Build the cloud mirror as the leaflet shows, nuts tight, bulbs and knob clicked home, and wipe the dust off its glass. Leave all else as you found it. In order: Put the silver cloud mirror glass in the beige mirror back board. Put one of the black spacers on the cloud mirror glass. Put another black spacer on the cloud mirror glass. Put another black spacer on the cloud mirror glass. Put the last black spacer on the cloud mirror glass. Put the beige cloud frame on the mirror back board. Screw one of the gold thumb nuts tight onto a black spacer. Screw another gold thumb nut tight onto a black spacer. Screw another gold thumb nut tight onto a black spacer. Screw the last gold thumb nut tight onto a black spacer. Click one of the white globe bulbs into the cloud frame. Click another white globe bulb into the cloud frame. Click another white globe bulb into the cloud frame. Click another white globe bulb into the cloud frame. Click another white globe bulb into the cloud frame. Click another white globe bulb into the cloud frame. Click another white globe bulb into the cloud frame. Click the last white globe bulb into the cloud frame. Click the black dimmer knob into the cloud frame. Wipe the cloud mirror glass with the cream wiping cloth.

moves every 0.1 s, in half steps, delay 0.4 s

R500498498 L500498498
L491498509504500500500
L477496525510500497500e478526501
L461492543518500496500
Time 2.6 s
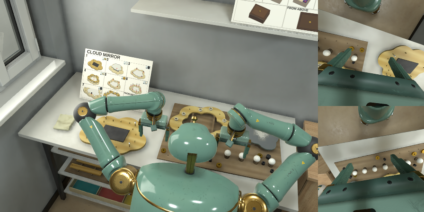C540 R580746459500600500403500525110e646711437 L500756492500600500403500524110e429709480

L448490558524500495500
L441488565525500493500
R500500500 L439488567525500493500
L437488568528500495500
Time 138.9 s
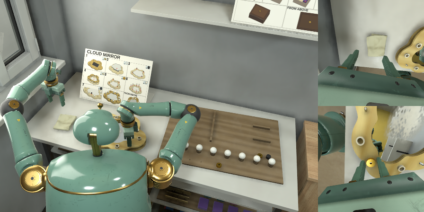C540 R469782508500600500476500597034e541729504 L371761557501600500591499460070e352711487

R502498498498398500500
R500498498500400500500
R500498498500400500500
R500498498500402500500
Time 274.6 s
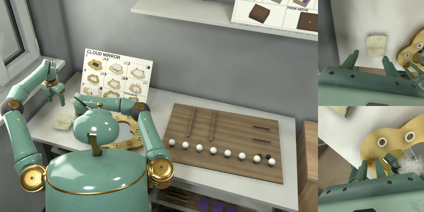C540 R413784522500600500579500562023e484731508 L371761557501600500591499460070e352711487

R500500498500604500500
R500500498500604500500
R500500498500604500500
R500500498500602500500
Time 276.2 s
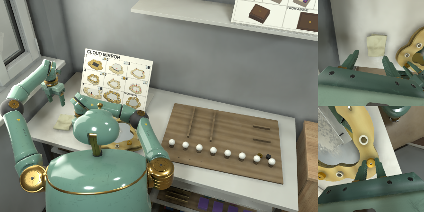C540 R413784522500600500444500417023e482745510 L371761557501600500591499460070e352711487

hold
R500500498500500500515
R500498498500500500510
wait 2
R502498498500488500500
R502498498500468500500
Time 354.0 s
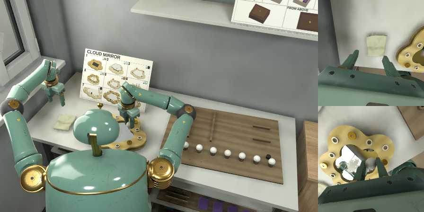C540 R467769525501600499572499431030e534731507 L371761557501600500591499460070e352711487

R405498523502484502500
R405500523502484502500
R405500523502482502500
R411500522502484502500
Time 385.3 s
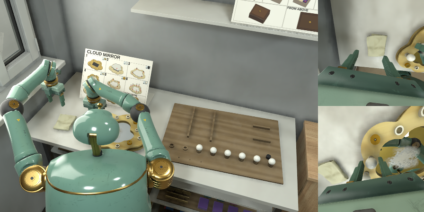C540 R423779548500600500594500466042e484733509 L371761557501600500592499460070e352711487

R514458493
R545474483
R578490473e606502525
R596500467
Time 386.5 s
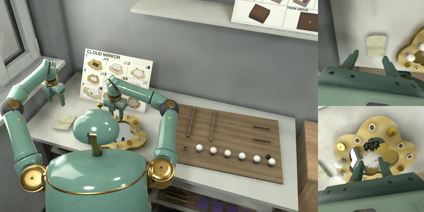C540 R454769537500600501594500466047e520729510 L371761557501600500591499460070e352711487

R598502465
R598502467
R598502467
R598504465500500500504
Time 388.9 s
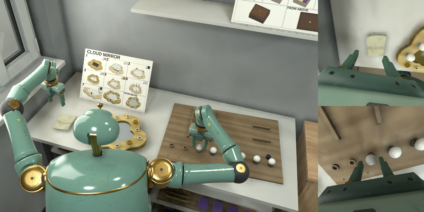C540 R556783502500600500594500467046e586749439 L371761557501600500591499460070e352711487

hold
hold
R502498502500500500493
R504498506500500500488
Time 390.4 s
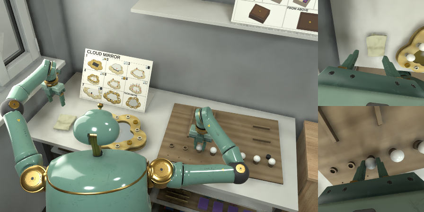C540 R557786503500600500594500467030e586750439 L371761557501600500591499460070e352711487

hold
hold
R500500500
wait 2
R500496498
R500492498
R500486498
R500478500
R500470500
R500464500
R500454498
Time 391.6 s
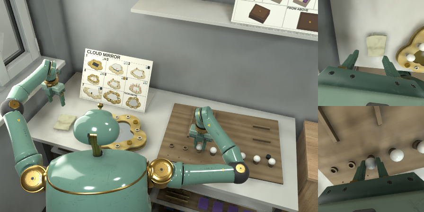C540 R557785503500600500594500466030e585750439 L371761557501600500591499460070e352711487

R496448498
R474452502
R446464506
R420480507
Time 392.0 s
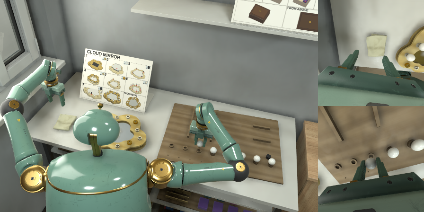C540 R557778503500600500594500466030e585749441 L371761557501600500591499460070e352711487

R404494507e488470555
R398500507
R396500507e477470568 Le502498500
R396502509
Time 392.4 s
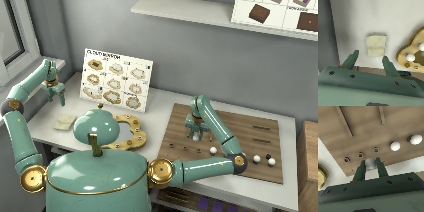C540 R549769504501600500594499466030e585745448 L371761557501600500591499460070e352711487

R398500509
R398498507
R396498507
R394498509
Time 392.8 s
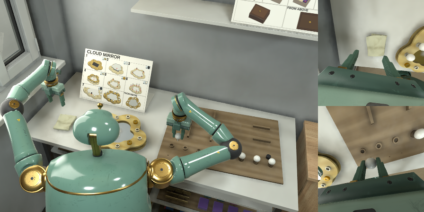C540 R527769506501600500594499466030e581739462 L371761557501600500592499460070e352711487

R396498509
R396498507
R398500507e418488566
R398500509
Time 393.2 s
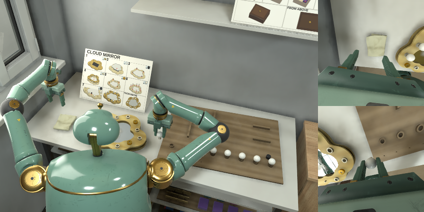C540 R501769508501600500594499467030e566734485 L371761557501600500591499460070e352710487

R396498509
R396498509
R396500509
R396502509
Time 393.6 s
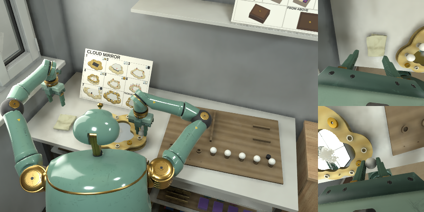C540 R482769510501600500594499467030e553732497 L371761557501600500591499460070e352710487

R396502509
R396500509
R398498509
R404500507
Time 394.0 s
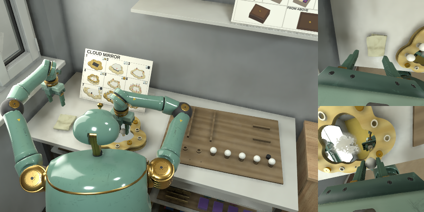C540 R459769512501600499594499467030e532730508 L371761557501600500591499460070e352710487

R416502506
R442508506
R468514504
R488514503
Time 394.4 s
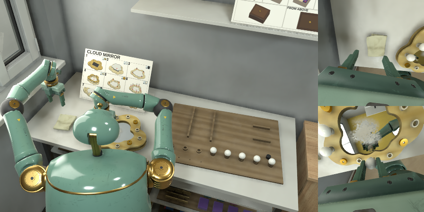C540 R437769514501600499594499467030e510728511 L371761557501600500591499460070e352710487

R496508500
R500502500
hold
hold
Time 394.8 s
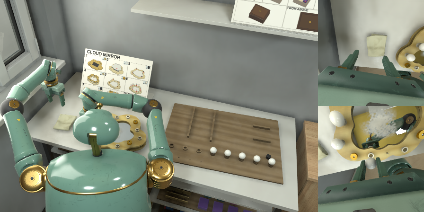C540 R426771515501600500594499467030e497728511 L371761557501600500591499460070e352710487

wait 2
R502504496
R502510494
R502514496
R502516498
R502514498
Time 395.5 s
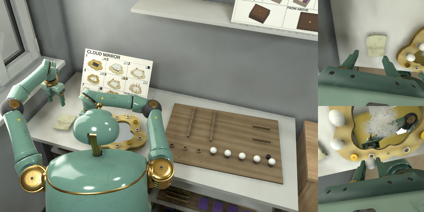C540 R426772515500600500594500466030e497730511 L371761557501600500591499460070e352710487

R500512498
R500510498
R500508498
R500508500
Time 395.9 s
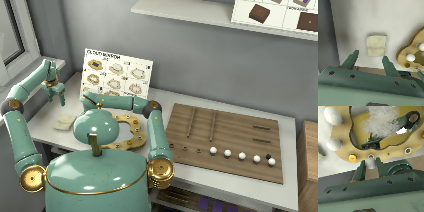C540 R426775515500600500594500467030e498731512 L371761557501600500591499460070e352710487

R500506500
hold
R500500498
hold
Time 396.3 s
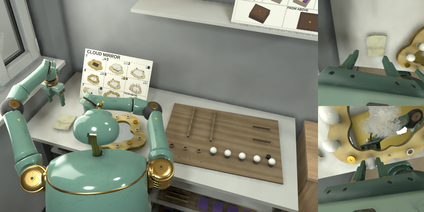C540 R426778514500600500594500466030e498733512 L371761557501600500591499460070e352710487

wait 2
R500502498
R500506498
R500510498
R500510498
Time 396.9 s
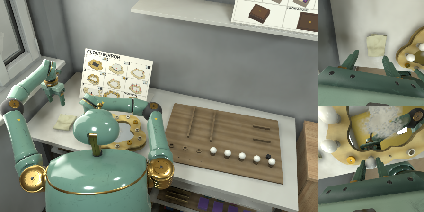C540 R426779514500600500594500466030e498734512 L371761557501600500591499460070e352710487

R500512498
R500514498
hold
hold
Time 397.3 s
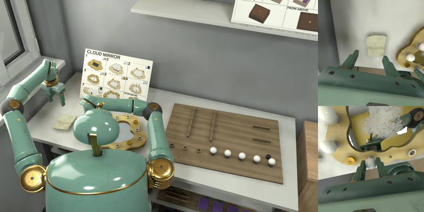C540 R426779515500600500594500466030e498734512 L371760557501600500591499460070e352710487

hold
R500510498
R500504498
R500500498
R500498498
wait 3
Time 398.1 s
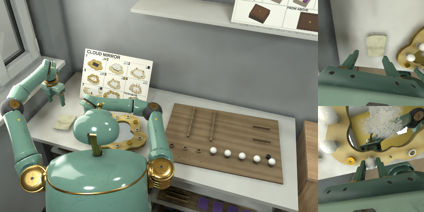C540 R426779515500600500594500466030e498734512 L371761557501600500591499460070e352711487

R500496498
R500494498
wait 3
R500498498500500500515
R500498498500500500512
R500498498
hold
R500494498
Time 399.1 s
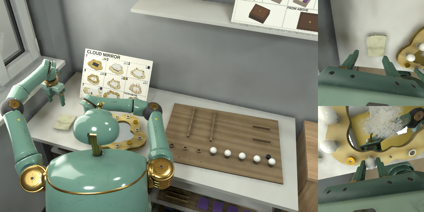C540 R426779515500600500594500466030e498734512 L371761557501600500591499460070e352710487

R500484498
R500472498
R502464498
R506460498e502480496
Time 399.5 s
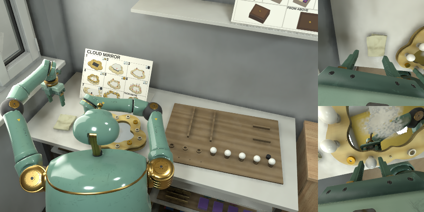C540 R426779514500600500594500466042e498734512 L371761557501600500592499460070e352710487

R518460497
R552474494
R586490490
R603502489
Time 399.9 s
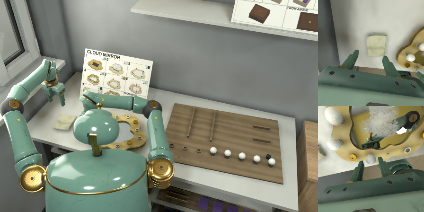C540 R427773514500600500594500466042e498730511 L371761557501600500591499460070e352710487

R607504489
R607502487
R607502487500500498505
R607504487
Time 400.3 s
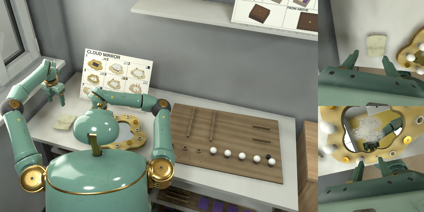C540 R440768513500600500594501466042e508728511 L371761557501600500591499460070e352710487

R607504487498500498497
R607502487
R607504487
R607504487
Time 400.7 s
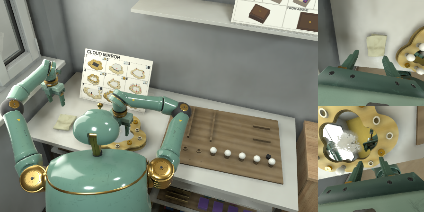C540 R463769511499600501594501466047e531730508 L371761557501600500591499460070e352710487

R607504487
R607502487
R607502489
R607504489500500498504
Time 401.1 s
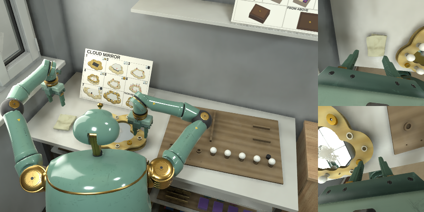C540 R486770508499600500594501466044e553732497 L371761557501600500591499460070e352710487

R605502489
R607502489500500498497
R605502487
R605504487
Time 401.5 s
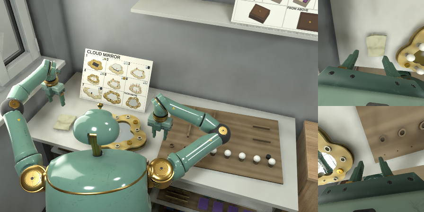C540 R510771506499600500594501466045e571735479 L371761557501600500591499460070e352710487

R607504487
R607504487
R607504487
R609504486500500498505
